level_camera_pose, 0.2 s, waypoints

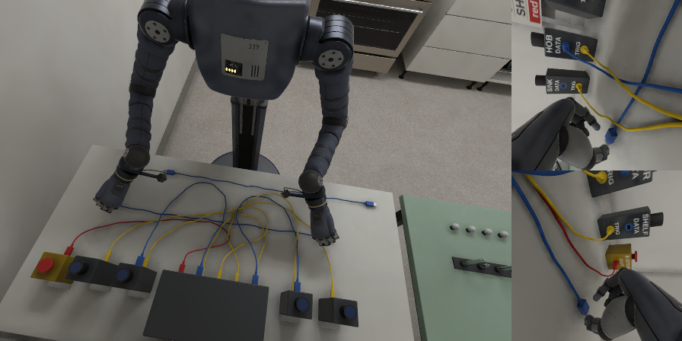R -446 817 312, -64 77 9, -13 0 -99, 14, tips 15 27 125, 15 68 126, 7 43 74, -10 40 66, -21 39 60. L 304 816 207, 63 76 -14, 21 0 98, 14, tips 16 -26 125, 15 -68 125, 6 -44 74, -10 -40 66, -21 -39 60. Base. Camera 850, 6 87 49, 100 -7 0
R388704328436577509487500401014t500500500i500500500m500500500r500500500l500500500 L576704302563576486521500598014t500500500i500500500m500500500r500500500l500500500 B500500500

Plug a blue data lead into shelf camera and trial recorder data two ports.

R389708328436577510486500401014 L576708302563576487520500598014l500500499
